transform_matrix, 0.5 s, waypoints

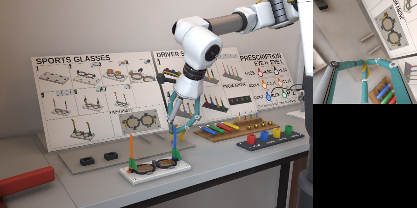R 478 21 52, 44 -3 -90, 40 -89 22, 4, tips 0 -8 199, 8 5 199, -7 4 199. Camera -278 584 369, 81 -54 -24, -55 -83 0
matrix: 0.802 0.399 0.443 0.478 0.457 -0.889 -0.025 0.021 0.384 0.223 -0.896 0.052; gripper: 0.004; thumb: 0.000 -0.008 0.199; index: 0.008 0.005 0.199; middle: -0.007 0.004 0.199

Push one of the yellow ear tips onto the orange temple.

matrix: 0.823 0.393 0.410 0.394 0.450 -0.892 -0.048 0.176 0.347 0.224 -0.911 0.123; gripper: 0.000; thumb: 0.000 0.001 0.196; index: -0.004 -0.002 0.193; middle: 0.007 -0.005 0.192
